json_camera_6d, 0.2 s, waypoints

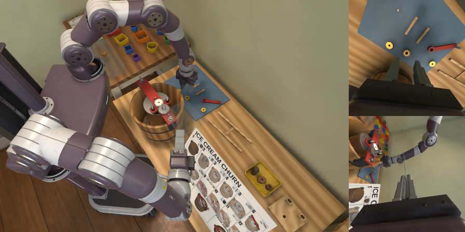R 19 59 761, 4 -86 51, -7 -51 -86, 3. L 65 -144 1214, 6 51 85, 85 42 -32, 38. Base. Camera 1078, -8 -51 -86
{"right": {"position": [0.019, 0.059, 0.761], "rotation": [-0.997, -0.002, 0.083, -0.070, -0.513, -0.855], "gripper": 0.003}, "left": {"position": [0.065, -0.144, 1.214], "rotation": [0.521, -0.748, 0.412, 0.851, 0.419, -0.316], "gripper": 0.038}, "base": [0.000, 0.000, 0.000]}

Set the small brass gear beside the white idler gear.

{"right": {"position": [0.019, 0.060, 0.761], "rotation": [-0.996, 0.000, 0.084, -0.072, -0.511, -0.857], "gripper": 0.000}, "left": {"position": [0.067, -0.130, 1.242], "rotation": [0.530, -0.748, 0.401, 0.845, 0.421, -0.330], "gripper": 0.038}, "base": [0.000, 0.000, 0.000]}
